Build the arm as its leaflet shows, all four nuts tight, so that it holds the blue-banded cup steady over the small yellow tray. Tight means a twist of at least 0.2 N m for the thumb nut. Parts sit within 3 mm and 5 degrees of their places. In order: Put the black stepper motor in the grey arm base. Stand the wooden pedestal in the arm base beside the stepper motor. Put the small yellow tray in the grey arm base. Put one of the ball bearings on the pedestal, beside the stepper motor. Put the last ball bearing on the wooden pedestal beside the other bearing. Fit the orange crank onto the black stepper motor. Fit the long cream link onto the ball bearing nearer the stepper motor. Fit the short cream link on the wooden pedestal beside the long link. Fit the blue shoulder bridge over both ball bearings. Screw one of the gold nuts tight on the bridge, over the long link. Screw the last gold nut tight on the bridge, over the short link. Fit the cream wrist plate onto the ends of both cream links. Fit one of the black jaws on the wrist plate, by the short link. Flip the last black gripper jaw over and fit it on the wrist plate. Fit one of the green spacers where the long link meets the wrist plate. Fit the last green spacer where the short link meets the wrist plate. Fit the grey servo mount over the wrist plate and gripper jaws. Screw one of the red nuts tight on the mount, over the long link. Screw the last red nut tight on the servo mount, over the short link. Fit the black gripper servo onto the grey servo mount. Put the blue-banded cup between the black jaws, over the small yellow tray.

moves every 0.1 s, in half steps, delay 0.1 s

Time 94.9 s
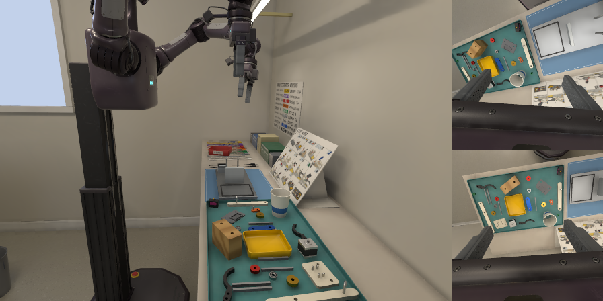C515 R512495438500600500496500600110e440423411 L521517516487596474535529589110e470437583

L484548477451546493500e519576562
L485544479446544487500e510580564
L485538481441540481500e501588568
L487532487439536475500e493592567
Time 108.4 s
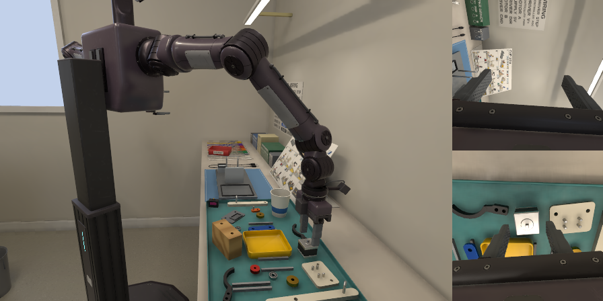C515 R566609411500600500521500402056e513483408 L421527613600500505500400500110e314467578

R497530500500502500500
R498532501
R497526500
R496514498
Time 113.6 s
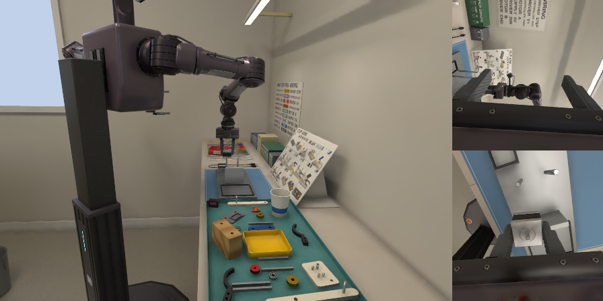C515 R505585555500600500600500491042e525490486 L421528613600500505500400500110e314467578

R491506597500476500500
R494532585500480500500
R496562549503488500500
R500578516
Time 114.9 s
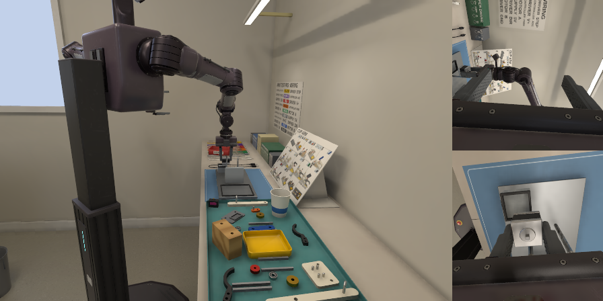C515 R504601576500600500600500509042e507498510 L421528613600500505500400501110e314467578

R501496492
hold
hold
R492502509
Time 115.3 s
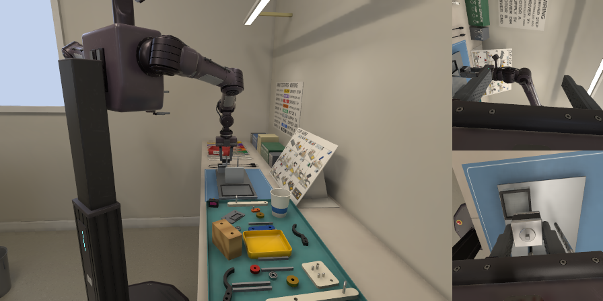C515 R504601576500600500600500509042e508498509 L421528613600500505500400500110e314467578

R484508521
R476512524
R479512522
R487514513
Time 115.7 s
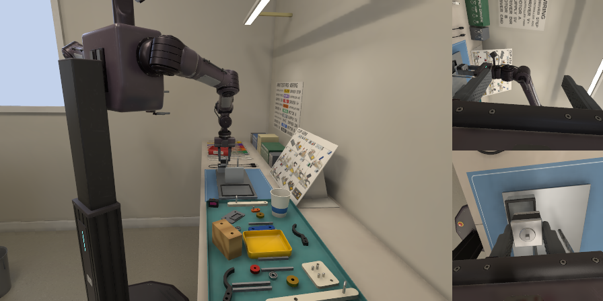C515 R501603580500600500600500509042e502500513 L421528613600500505500400500110e314467578

R497512503
R500510497
R501508494
hold
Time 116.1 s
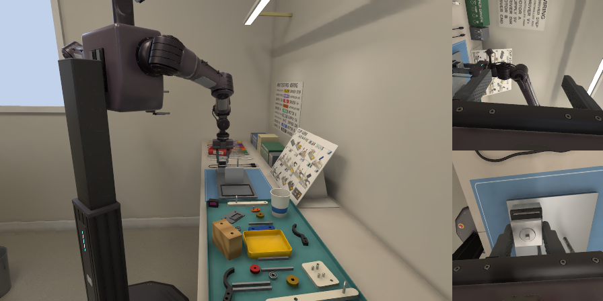C515 R499607582500600500600500509042e498502516 L421528613600500505500400500110e314467578

hold
R500500497500500500512
hold
hold
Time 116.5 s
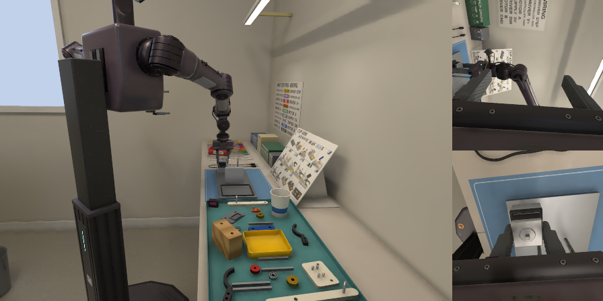C515 R499607582500600500600500509042e497503516 L421528613600500505500400500110e314467578

hold
hold
hold
hold
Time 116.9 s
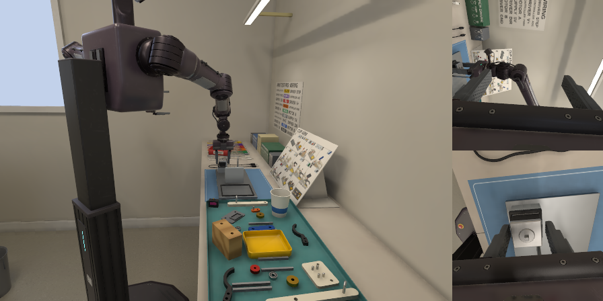C515 R499608582500600500600500509054e497503516 L421528613600500505500400501110e314467578

hold
hold
R501482494
R501468494
R501458494
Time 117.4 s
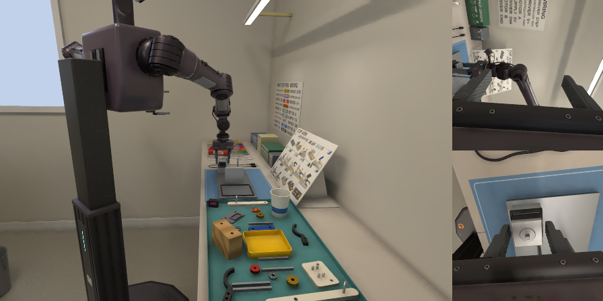C515 R499606582500600500600500509054e498502516 L421528613600500505500400500110e314467578

R499452496
R500440490500502500500
R501434482500508500505
R502444452500520500500
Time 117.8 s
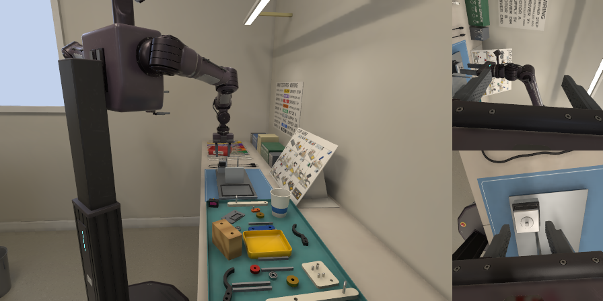C515 R499594581500600500600500507054e506494512 L421528613600500505500400500110e314467578

R501460422498534501500
R503478405500542503500
R504494399501544502500
R502502398500544500500
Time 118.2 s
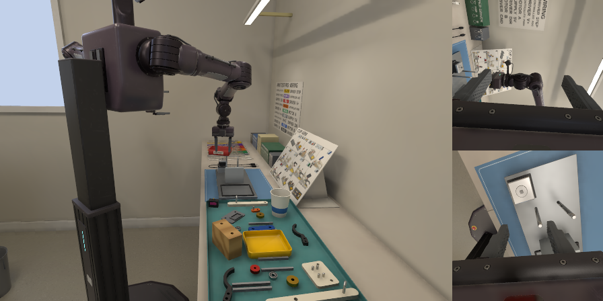C515 R500587568500600500599500485059e517492500 L421528613600500505500400500110e314467578

R502502401498546501500e536496430
R501502402498546501500e532484431
R502502401500544500500e528488423
R504502399500544500500
